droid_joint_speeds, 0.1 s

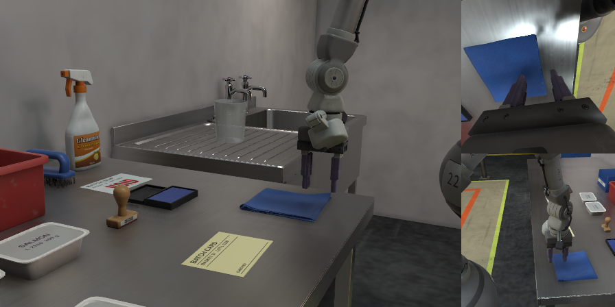R joints 24 44 5 121 -13 16 -56, 412 -138 56, 0 0 -100, -74 67 0, 49. Torso joints 270. Camera 904 722 340, -31 -92 -22, -95 32 1

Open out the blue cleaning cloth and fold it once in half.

[-0.67, 0.15, -0.63, 0.33, -0.04, -0.99, 0.32, 0.48, 0.000]
